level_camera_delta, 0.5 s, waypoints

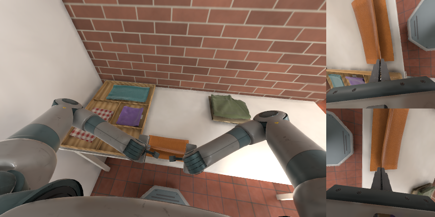R 140 715 235, 8 91 40, 18 -41 90, 3. L -94 714 283, 9 91 40, -18 40 -90, 3. Base. Head 8 50. Camera 1577, 0 77 64, 100 0 0

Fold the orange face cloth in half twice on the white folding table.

R490504490502500500497 L487503490502500500497 B500500500
